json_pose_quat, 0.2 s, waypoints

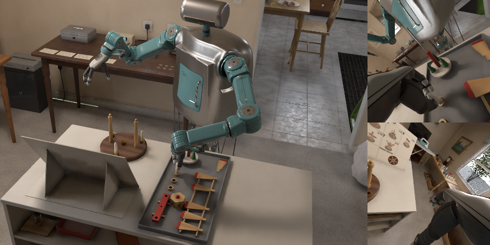R 484 -295 230, 0 0 -100, 100 0 0, 96, tips 15 -12 123, 21 106 124, 4 106 125. L 387 309 68, 0 0 -100, 38 92 0, 20, tips 15 -29 124, 21 -63 125, 4 -65 125. Base. Camera 1205 1465 1157, -50 -69 -53, -83 56 6
{"right": {"position": [0.484, -0.295, 0.230], "rotation": [0.000, 0.707, 0.707, 0.000], "gripper": 0.096, "thumb": [0.015, -0.012, 0.123], "index": [0.021, 0.106, 0.124], "middle": [0.004, 0.106, 0.125]}, "left": {"position": [0.387, 0.309, 0.068], "rotation": [0.002, -0.196, -0.981, 0.000], "gripper": 0.020, "thumb": [0.015, -0.029, 0.124], "index": [0.021, -0.063, 0.125], "middle": [0.004, -0.065, 0.125]}, "base": [0.000, 0.000, 0.000]}

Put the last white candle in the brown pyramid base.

{"right": {"position": [0.485, -0.295, 0.230]}, "left": {"rotation": [0.002, -0.192, -0.981, 0.000], "gripper": 0.013, "thumb": [0.015, -0.032, 0.124], "index": [0.021, -0.058, 0.125], "middle": [0.004, -0.061, 0.125]}}
